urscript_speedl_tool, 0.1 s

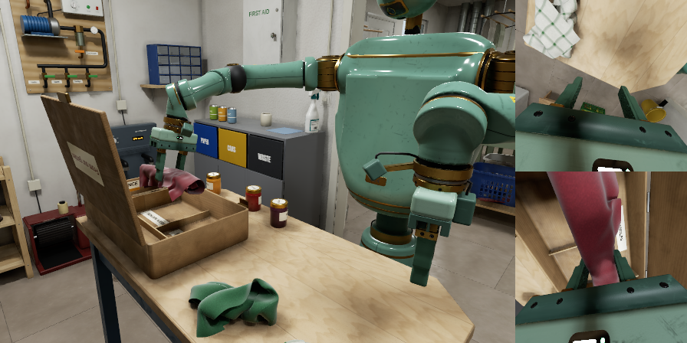R -231 272 823, -18 97 -16, -71 -24 -67, 43. L 244 266 418, 0 100 1, 54 0 84, 66. Base. Camera 438, 0 30 95, 100 -1 0

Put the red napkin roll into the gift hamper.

speedl(in_tool([0.000, 0.000, 0.000, 0.00, 0.00, 0.00]), a=5) # right
rq_move(172) # right
speedl(in_tool([0.000, 0.000, 0.000, 0.00, 0.00, 0.00]), a=5) # left
rq_move(101) # left
set_base([0.000, 0.000, 0.00])
